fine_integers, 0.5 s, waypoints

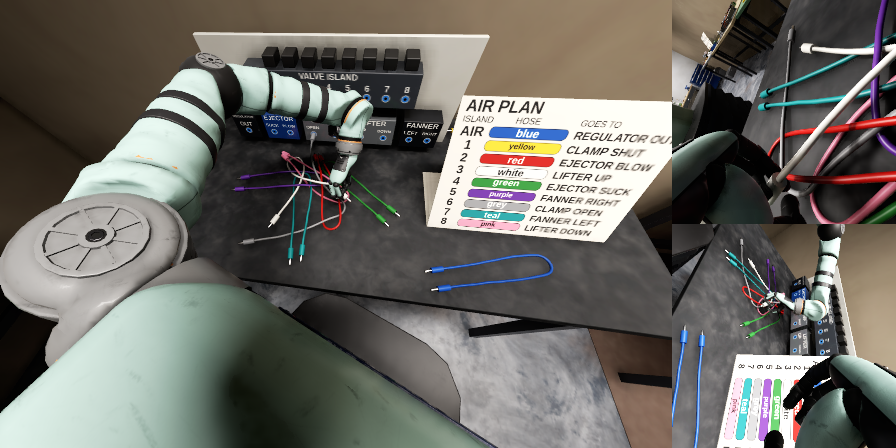R 363 -271 292, 33 -9 -94, 25 97 0, 13, tips 14 22 90, 14 58 91, 5 36 62. L 429 223 34, 1 -24 -97, 100 -3 2, 0, tips 15 -31 90, 15 -51 93, 5 -36 62. Base. Head 30 56. Camera 100 35 535, 40 28 -87, 50 -87 -5
36275,-27101,29177,3492,27690,-623,1299,1380,2153,9023,1414,5776,9143,506,3649,6236,42859,22318,3437,21197,20596,-2351,0,1487,-3109,9048,1504,-5074,9330,512,-3636,6215,0,0,0,5220,9772

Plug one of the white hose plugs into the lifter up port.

36270,-27096,29179,3491,27689,-627,1281,1409,2198,8975,1365,5771,9146,553,3636,6199,43085,22119,3596,20765,20888,-2337,0,1494,-3143,9069,1609,-4513,8818,547,-3717,6445,-2,2,-3,5218,9772
